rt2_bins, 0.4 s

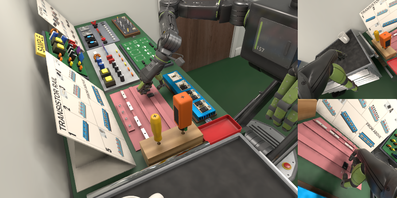R 513 -205 828, 0 0 -100, 100 -9 0, 29, tips 16 16 107, 16 78 107, 6 44 74, -10 40 66, -21 39 60. L 458 288 1124, 0 0 -100, -100 0 0, 96, tips 15 12 123, 21 -106 124, 4 -106 125, -13 -107 122, -28 -104 102. Base. Camera 814 425 1431, -30 -67 -68, -87 49 -10

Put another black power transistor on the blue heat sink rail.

0 128 129 115 130 128 126 177 128 128 128 128 128 128 128 128 128 128 128 128 128 128 128 128 128 128 128 128 128 0 128 128 128 128 128 128 128 128 128 128 128 128 128 128 128 128 128 128
